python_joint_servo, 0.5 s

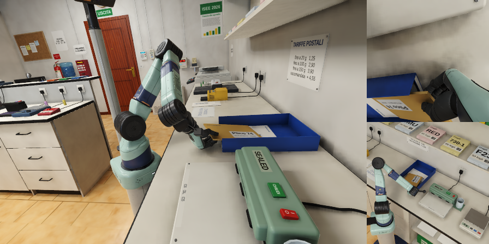R joints 93 -41 88 132 82 90 55, 319 243 50, 8 98 -18, -15 -17 -97, 0, tips 13 37 123, 22 52 125, 3 53 125, -12 53 121, -27 50 109. Camera 758 -218 372, -76 53 -36, 60 79 -10
arm.servo_j([1.617, -0.719, 1.536, 2.307, 1.432, 1.568, 0.966])
arm.gripper.move(0.000)
arm.move_thumb(0.013, 0.037, 0.123)
arm.move_index(0.022, 0.052, 0.125)
arm.move_middle(0.003, 0.053, 0.125)
arm.move_ring(-0.012, 0.053, 0.121)
arm.move_little(-0.027, 0.050, 0.109)

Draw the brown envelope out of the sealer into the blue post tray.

arm.servo_j([1.325, -0.832, 1.372, 2.345, 1.595, 1.403, 1.109])
arm.move_thumb(0.017, 0.070, 0.107)
arm.move_index(0.020, 0.037, 0.117)
arm.move_middle(0.004, 0.044, 0.121)
arm.move_ring(-0.011, 0.047, 0.118)
arm.move_little(-0.026, 0.049, 0.108)
